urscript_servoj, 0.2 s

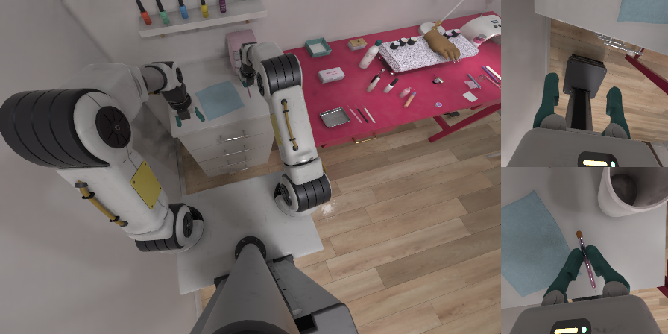R joints -4 52 -6 70 7 41 -3, 638 -174 72, 30 0 -95, 0 -100 0, 4. L joints -11 15 1 110 0 54 12, 433 99 151, 0 0 -100, 0 -100 0, 72. Torso joints 559. Camera -3 -15 675, 35 -10 -93, -26 -96 0
servoj([-0.0772, 0.9011, -0.1111, 1.2166, 0.1165, 0.7238, -0.0505]) # right
rq_move(240) # right
servoj([-0.1902, 0.2694, 0.0223, 1.9244, -0.0077, 0.9480, 0.2160]) # left
rq_move(0) # left
set_torso([0.559])

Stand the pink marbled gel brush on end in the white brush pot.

servoj([-0.0720, 0.8137, -0.1062, 1.3247, 0.1208, 0.6055, -0.0668]) # right
rq_move(255) # right
servoj([-0.1901, 0.2675, 0.0222, 1.9258, -0.0078, 0.9479, 0.2160]) # left
